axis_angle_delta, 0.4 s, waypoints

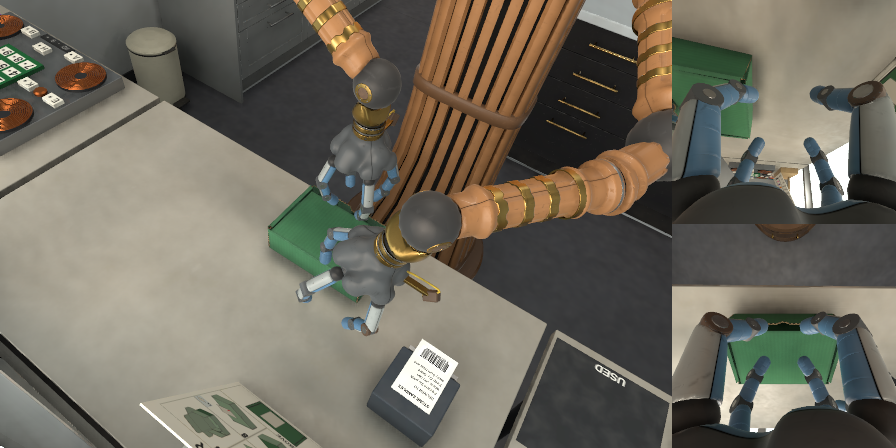R 595 -2 132, 0 0 -100, 70 71 0, 71, tips 0 -45 179, 44 0 179, 0 45 179, -45 0 179. L 813 100 141, 6 -38 -92, 54 79 -29, 102, tips 0 62 178, 61 0 178, 0 -60 178, -61 0 178. Base. Camera 1215 288 871, -56 -29 -78, -57 82 10

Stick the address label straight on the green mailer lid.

right position: 2.7 -0.1 1.3; rotation: -0.05 1.00 0.04 1.6; gripper: 6.0; thumb: 0.0 0.7 -0.2; index: -0.9 0.0 -0.3; middle: 0.0 -1.0 -0.3; ring: 1.0 0.0 -0.3
left position: -2.0 5.3 1.4; rotation: -0.16 -0.20 0.97 16.8; gripper: 9.6; thumb: 0.0 -0.4 0.0; index: -0.5 0.0 0.0; middle: 0.0 0.4 0.0; ring: 0.5 0.0 0.0
base: 0.0 0.0 0.0
